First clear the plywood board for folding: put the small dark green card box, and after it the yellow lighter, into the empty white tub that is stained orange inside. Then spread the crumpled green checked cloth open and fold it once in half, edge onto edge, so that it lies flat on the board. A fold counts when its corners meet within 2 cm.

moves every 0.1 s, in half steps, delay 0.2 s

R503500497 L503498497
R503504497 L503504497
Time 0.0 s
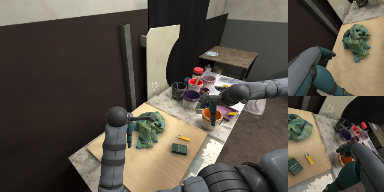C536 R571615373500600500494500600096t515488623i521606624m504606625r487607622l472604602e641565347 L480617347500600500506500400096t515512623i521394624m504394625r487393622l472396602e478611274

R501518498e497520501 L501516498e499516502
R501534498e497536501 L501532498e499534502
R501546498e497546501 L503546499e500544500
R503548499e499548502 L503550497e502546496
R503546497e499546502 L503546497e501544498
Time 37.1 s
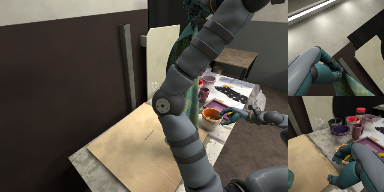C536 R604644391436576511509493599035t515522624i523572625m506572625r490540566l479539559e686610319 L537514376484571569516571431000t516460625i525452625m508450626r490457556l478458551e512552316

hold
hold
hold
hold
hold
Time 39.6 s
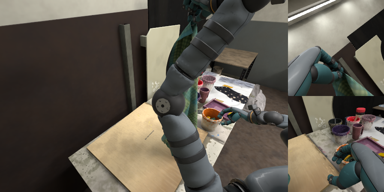C536 R604644391436576511509493599035t515522624i523572625m506572625r490540566l479539559e686610319 L537514376484571569516571431000t516460625i525452625m508450626r490457556l478458551e512552316

hold
hold
hold
hold
Ri500499500 L499500497500502500500
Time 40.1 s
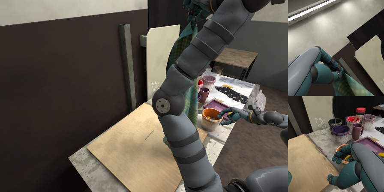C536 R604644391436576511509493599035t515522624i523572625m506572625r490540566l479539559e686610319 L537514376484571569516571431000t516460625i525452625m508450626r490457556l478458551e512552316

R495494498500498504500t500501500 L501500494500510500500
R490488498498494510500t500506499i500497499m500498499r500500499 L501498492501518498500
R487482499496490514500t500502500i500498500m500498500r500501500 L502498490501528498500
R485478500497488516500t500502500m500499500r500501500 L506500487500534500500
R480476500496488518500t501507499i500496500m500497500r500500498l500500499 L506500487500536500500
R480476500496488520500t500499500i501500500m500500501r500499500l500500501 L507500488500536500500
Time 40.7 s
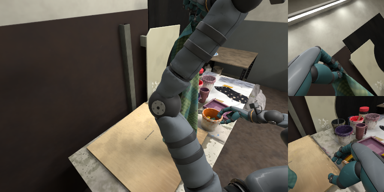C536 R602641390430571506504496600030t515525624i523570625m506571625r490541566l479539559e686610319 L539514375496571570504571429000t516460625i525452625m508450626r490457556l478458551e508555316

R482476501497488521500t500505499i500497499m500497499r500499500l500500499 L506500487500536500500
R482476501497488521500t499498501i500501500m500499500r500500501l500500501 L507500488500536500500
R481476498496488520500t500503500i500498500m500498500l501500500 L507498488500536500500
R481476498496488520500t501508498i499496499m500496499r500501498l500501498 L507498488500536500500
R480476500496488520500t500498500i500500501m500500501r500500501l501500500 L507498488501536498500
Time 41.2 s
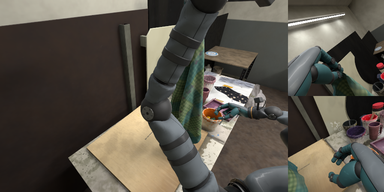C536 R596634391418556494493499600025t515528624i524567625m506568625r490540566l479539559e685610321 L542514372519571568480570432000t516460625i525452625m508450626r490457556l478458551e504559318

R480478500496488520500i500502501r500500501l500500501 L507500490501536498500
R481476498497488521500m500502501 L507500490500536500500
R481476498497488521500 L509500489500536500500
R481476498496488520500 L509500489500536500500
R480478500496488520500 L508500491500534500500
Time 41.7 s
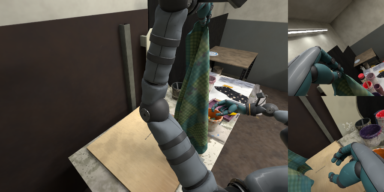C536 R591627391410539482481501598026t515526624i524568626m506568626r490540566l479539560e682616324 L545514370541571557458571443000t515460625i525453625m508450626r490457556l478458551e505561320

R482480501496488518500 L508500491500534500500
R485482500497490516500 L508500491500532500500
R488486497497492512500 L508498492500524500500
R493490497499496508500 L506498492500516500500
hold
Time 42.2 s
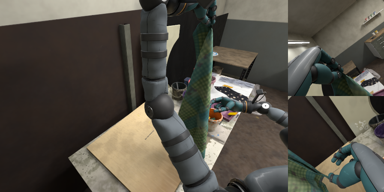C536 R586621391407523471470500596027t515526624i524568626m506568625r490540566l479539560e676622328 L548514367557571541443571459000t515460625i525453625m508450626r490457556l478458551e509559321

R499498497
R499498497 L499500497500500500500
hold
hold
hold
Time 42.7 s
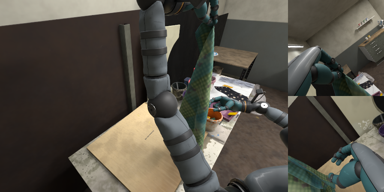C536 R585620391407521470469500595027t515526624i524568626m506568625r490540566l479539560e676622328 L548514367559571538441571461000t515460625i525453625m508450626r490457556l478458551e510558321

hold
R499498497
hold
R500498496500498500500
hold
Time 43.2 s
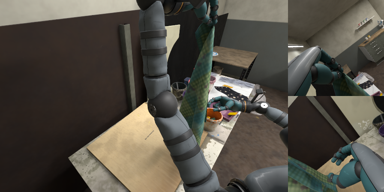C536 R585620391407521470469500595027t515526624i524568626m506568625r490540566l479539560e676622328 L548514367559571538441571461000t515460625i525453625m508450626r490457556l478458551e510558321

hold
hold
hold
hold
hold
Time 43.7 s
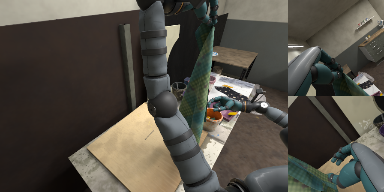C536 R585619390407521469469500595027t515526624i524568626m506568625r490540566l479539560e676622328 L548514367559571538441571461000t515460625i525453625m508450626r490457556l478458551e510558321

hold
hold
hold
hold
hold
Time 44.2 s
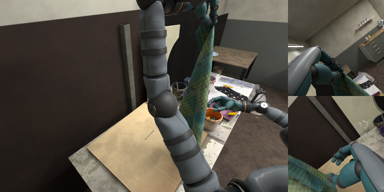C536 R585619390407521469469500595027t515526624i524568626m506568625r490540566l479539560e676622328 L548514367559571538441571461000t515460625i525453625m508450626r490457556l478458551e510558321

hold
hold
hold
hold
hold
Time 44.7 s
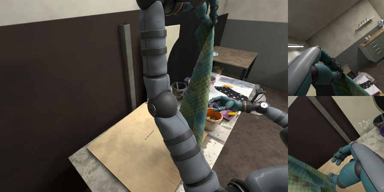C536 R585619390407521469469500595027t515526624i524568626m506568625r490540566l479539560e676622328 L548514367559571538441571461000t515460625i525453625m508450626r490457556l478458551e510558321

R488508477500510500500t500501501i500499500m500499500
R475514456500518500500
R474516449500518500500t500501500e530466481
R478512455500516500500e524454491
R486506472500510500500
R494500489
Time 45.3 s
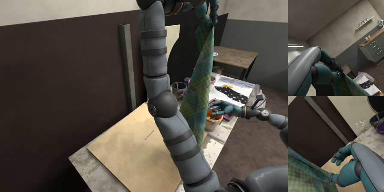C536 R581623383404521480480500598025t515527625i524567626m506567625r490540566l479539560e682616324 L548514367559571538441571461000t515460625i525453625m508450626r490457556l478458551e510558321

hold
hold
hold
hold
hold
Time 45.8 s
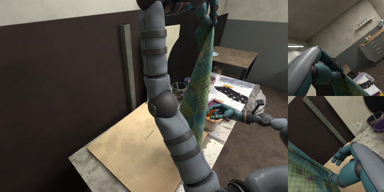C536 R580623381404521483483500598025t515527624i524567626m506567625r490540566l479539560e683614324 L548514367559571538441571461000t515460625i525453625m508450626r490457556l478458551e510558321

hold
hold
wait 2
R489500491500502500500t500497500i500502500m500502500
R486500487500506500500t500496500i500504500m500504500
R497498488500508500500
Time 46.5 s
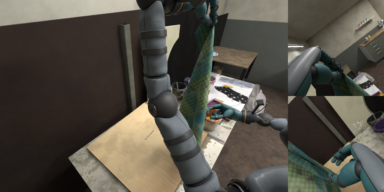C536 R579623380404521483483500599025t515526624i524567626m506567625r490540566l479539560e683612324 L548514367559571538441571461000t515460625i525453625m508450626r490457556l478458551e510558321

R500496485501506503500m500502500
R496498483500506500500e490442509
R497502486501510498500e484438511
R495502482501518498500e474436515
R489506475500524500500e470448518
